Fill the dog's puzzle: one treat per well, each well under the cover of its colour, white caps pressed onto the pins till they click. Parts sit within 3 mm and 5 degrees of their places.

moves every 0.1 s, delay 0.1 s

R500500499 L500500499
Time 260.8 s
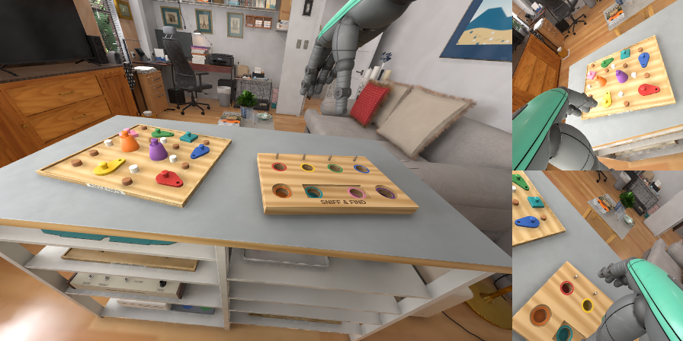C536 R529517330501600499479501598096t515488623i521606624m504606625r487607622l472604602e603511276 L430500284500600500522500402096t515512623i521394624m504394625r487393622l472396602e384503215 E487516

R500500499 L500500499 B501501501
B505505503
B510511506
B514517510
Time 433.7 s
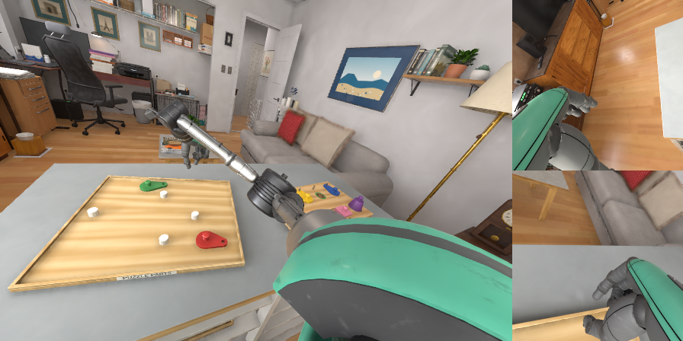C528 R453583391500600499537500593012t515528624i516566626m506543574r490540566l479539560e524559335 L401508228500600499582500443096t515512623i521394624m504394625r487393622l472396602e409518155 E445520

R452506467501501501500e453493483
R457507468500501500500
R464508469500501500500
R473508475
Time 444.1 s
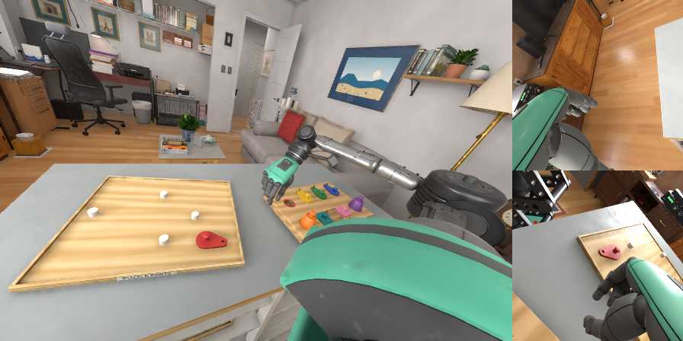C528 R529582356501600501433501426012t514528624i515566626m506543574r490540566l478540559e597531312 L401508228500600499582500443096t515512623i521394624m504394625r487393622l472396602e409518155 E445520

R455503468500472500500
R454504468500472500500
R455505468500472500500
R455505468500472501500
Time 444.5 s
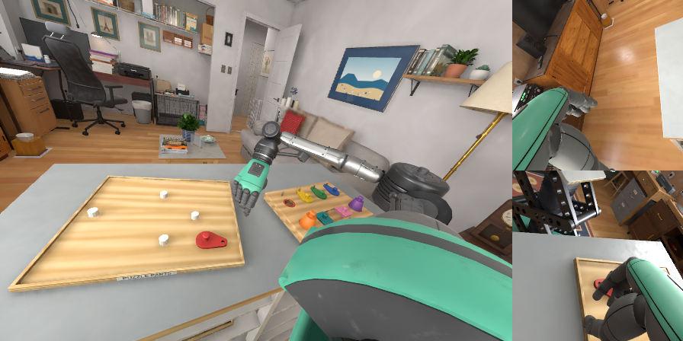C528 R512583345500600500464501407012t514528624i515566626m506543574r490540566l478540559e586535323 L401508228500600499582500443096t515512623i521394624m504394625r487393622l472396602e409518155 E445520

R458507470500474501500
R462509472499479500500
R471510479500486500500
R482511486500493500500
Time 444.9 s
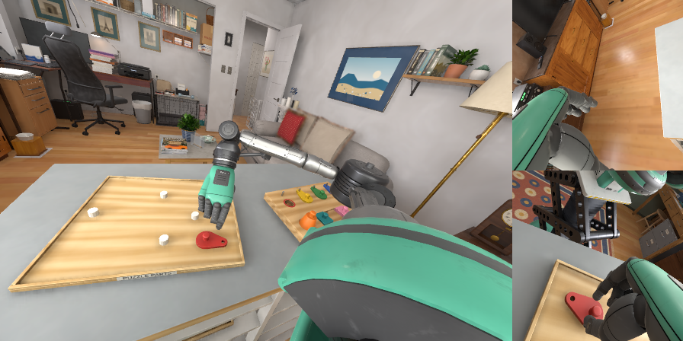C528 R492586331500600500506500400012t514528624i515566626m506543574r490540566l478540559e569542334 L401508228500600499582500443096t515512623i521394624m504394625r487393622l472396602e410518155 E445520

R492509493500497500500
hold
R501501499500500501500
hold
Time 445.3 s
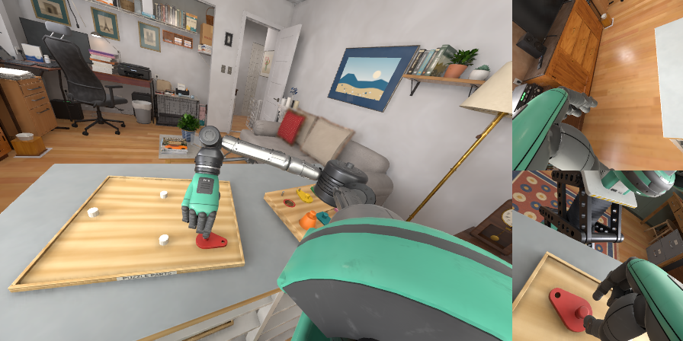C528 R487589327501600500513500401012t514528624i515566626m506543574r490540566l478540559e563545336 L401508228500600499582500443096t515512623i521394624m504394625r487393622l472396602e409518155 E445520

R501500499
R501505500
R501514500
R501519500
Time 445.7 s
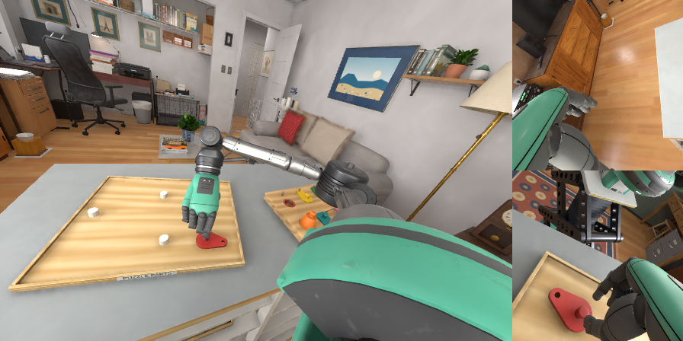C528 R487590327500600500513500401012t514528624i515566626m506543574r490540566l478540559e563545336 L401508228500600499582500443096t515512623i521394624m504394625r487393622l472396602e409518155 E445520

R501517500
R501511500
hold
hold
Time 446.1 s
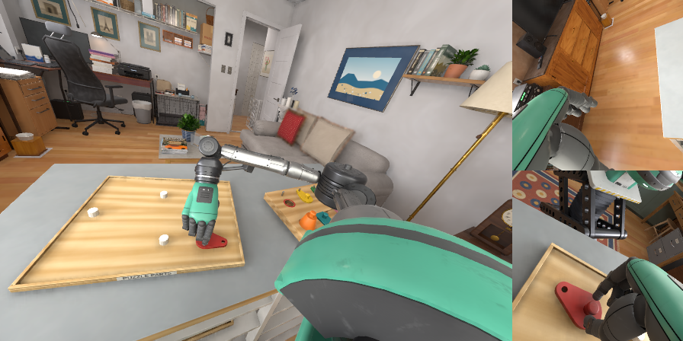C528 R487596327500600500513500401012t514528624i515566626m506543574r490540566l478540559e563546336 L401508228500600499582499443096t515512623i521394624m504394625r487393622l472396602e409518155 E445520

hold
Rt500504500i500494500
hold
Ri500494500
hold
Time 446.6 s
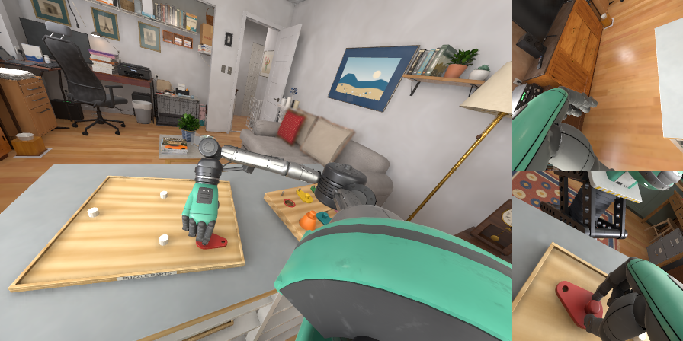C528 R487597327500600500513500401009t515529624i515564626m506543574r490540566l478540559e563546336 L401508228500600499582500443096t515512623i521394624m504394625r487393622l472396602e409518155 E445520

Rt501503499i501494498m500500499
Rt501508498i501491497m500500497r500501498l501500498
Rt502510497i502490496r500500497
Rt501511497m500500497l501500497
